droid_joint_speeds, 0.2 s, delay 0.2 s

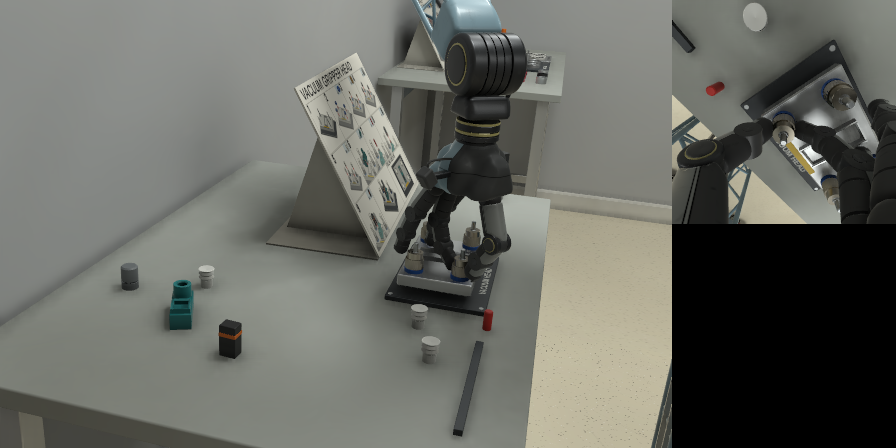R joints 20 101 31 132 36 -59 -17, 280 146 62, 0 0 -100, 87 -49 0, 19, tips 0 -23 176, 30 97 176, 0 20 177, -30 95 176. Torso joints 911. Base. Camera 49 1141 488, 37 -86 -35, -91 -41 5

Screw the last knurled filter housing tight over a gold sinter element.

[-0.29, -0.18, -0.13, 0.03, -0.06, 0.19, -0.54, 0.86, 0.000, -0.020, 0.005, 0.000, 0.000, 0.000, 0.000, 0.029, 0.008, 0.000, 0.000, 0.000, -0.007, 0.000, 0.000, 0.00]
